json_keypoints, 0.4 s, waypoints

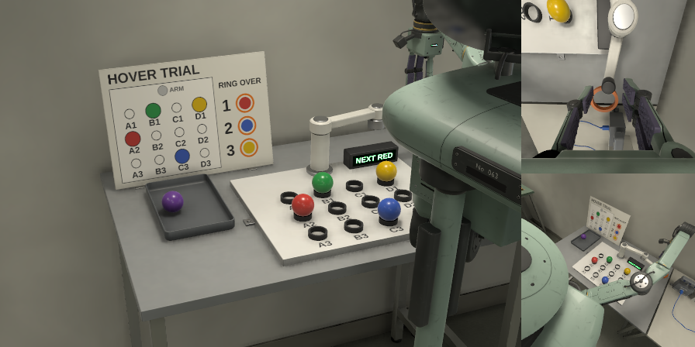R 738 -367 206, 0 1 -100, 99 -15 0, 48. Base. Camera -524 773 789, 79 -42 -45, -48 -88 -2
{"arm": {"points": [737.6, -368.3, 326.4, 703.8, -362.2, 206.4, 771.3, -372.4, 206.3]}, "base": [0.0, 0.0, 0.000]}

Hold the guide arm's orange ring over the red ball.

{"arm": {"points": [738.6, -369.2, 324.0, 705.1, -364.4, 203.9, 772.6, -374.6, 204.1]}, "base": [-0.1, 0.2, 0.000]}
